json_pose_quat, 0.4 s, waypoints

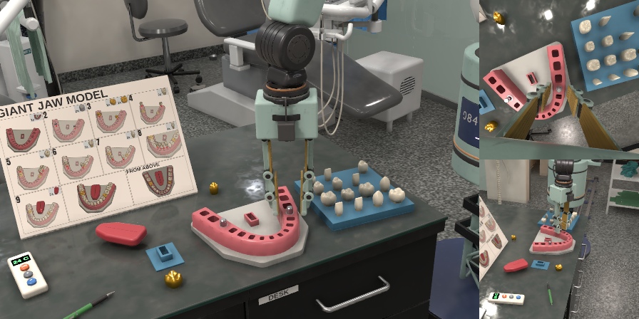R 749 95 73, 0 0 -100, -86 50 0, 45. Base. Camera 1235 996 689, -35 -83 -45, -91 42 -6
{"arm": {"position": [0.749, 0.095, 0.073], "rotation": [0.001, -0.498, 0.867, 0.001], "gripper": 0.045}, "base": [0.000, 0.000, 0.000]}

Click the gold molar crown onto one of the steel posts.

{"arm": {"position": [0.755, 0.096, 0.088], "rotation": [0.000, -0.494, 0.869, 0.001]}}
